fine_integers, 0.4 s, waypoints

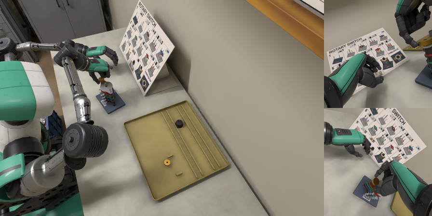R 486 106 130, 0 0 -100, 97 25 0, 15, tips 8 25 125, 22 66 126, 6 45 71, -10 41 63, -22 40 57. L 569 224 78, 50 -43 -75, -75 22 -63, 20, tips 15 -30 124, 21 -64 125, 4 -65 125, -12 -65 122, -27 -67 109. Base. Camera 432 -577 806, 27 51 -82, 89 -45 2
48649,10585,13001,19204,24861,-11,1546,844,2492,12514,2197,6604,12604,621,4471,7057,-1001,4137,6275,-2182,4035,5659,56938,22400,7798,-15544,22978,-10139,1970,1478,-2952,12430,2097,-6386,12525,406,-6458,12490,-1244,-6497,12166,-2736,-6706,10932,0,0,0

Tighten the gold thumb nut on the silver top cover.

48651,10582,12998,19207,24858,-14,1,606,4060,12416,2539,5078,12395,618,4464,7059,-1002,4134,6196,-2167,4036,5668,56928,22389,7808,-15543,22978,-10140,2001,1482,-2931,12435,2096,-6401,12529,409,-6410,12491,-1246,-6518,12169,-2732,-6704,10934,9,-2,-1
